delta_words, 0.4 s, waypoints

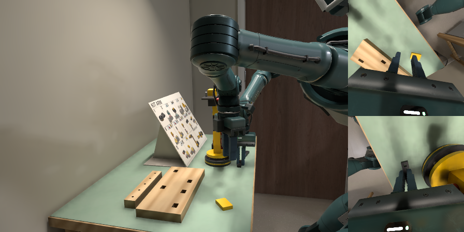R 249 391 1019, 0 100 1, -95 -1 33, 8. L 156 273 777, 0 100 1, 28 1 -96, 30. Base. Camera 1164, -1 18 98, 100 5 0

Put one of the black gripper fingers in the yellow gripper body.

R right 18 up 25 near 6 cw 5 close 8 B500500500
